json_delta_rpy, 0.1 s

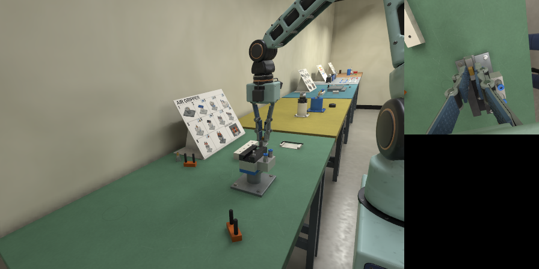R 389 -216 152, 0 0 -100, -100 2 0, 13. Base. Camera 115 488 400, 58 -76 -30, -80 -59 -8

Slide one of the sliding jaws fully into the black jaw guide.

{"arm": {"position": {"x": 0.7, "y": 0.7, "z": -1.0}, "grip": 0.00}}
